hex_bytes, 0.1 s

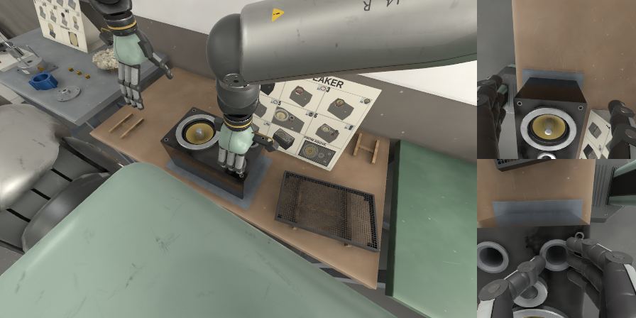R -2 414 254, 0 100 -2, -42 -2 -91, 25, tips 0 -23 145, 23 21 147, 0 20 148, -23 21 147. L -257 326 452, 0 100 -1, 47 1 88, 126, tips 0 76 145, 23 -74 147, 0 -74 147, -23 -74 146. Base. Camera 590, 0 85 52, 100 0 0

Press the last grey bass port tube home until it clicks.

7FF7FE7E7800800800B6B8007CE8008008268008008407F4800825800800800800800800800000800800800800800800800800800800800800800800800
